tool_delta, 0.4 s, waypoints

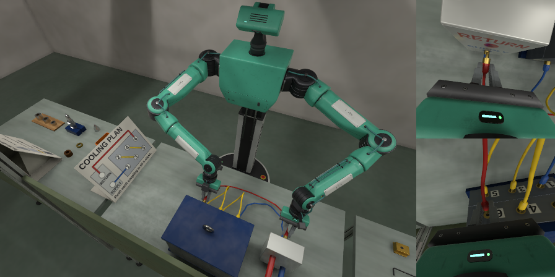R -31 991 487, -16 93 -34, 91 0 -42, 15. L 335 1004 319, -19 91 -37, -90 -1 44, 16. Base. Camera 1138, -1 74 67, 100 2 0

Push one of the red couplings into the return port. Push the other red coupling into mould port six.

R490500503500500500485 L500500500500500500485 B500500500
